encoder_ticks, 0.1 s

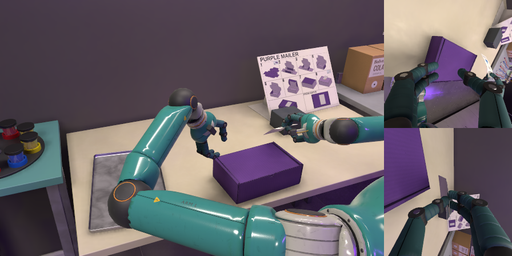R joints 90 57 -58 130 17 -91 82, 594 -110 181, 92 4 -40, 40 2 92, 0, tips 0 -5 144, 12 7 146, -12 7 146. L joints 86 69 -36 99 -81 75 -19, 579 153 178, 23 -56 -80, 32 -73 60, 36, tips 0 27 145, 12 -26 146, -12 -26 146. Torso joints 380. Base. Camera -204 536 713, 82 -31 -48, -36 -93 -1
3067,2702,1389,3526,2237,1009,2980,0,0,-5,144,12,7,146,-12,7,146,3023,2837,1634,3174,1131,2898,1830,36,0,27,145,12,-26,146,-12,-26,146,380,0,0,2048

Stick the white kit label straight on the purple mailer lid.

3102,2586,1366,3537,2219,891,2989,0,0,8,138,12,-6,140,-12,-4,141,3022,2837,1634,3174,1131,2897,1830,37,0,28,145,12,-26,146,-12,-26,146,380,0,0,2048
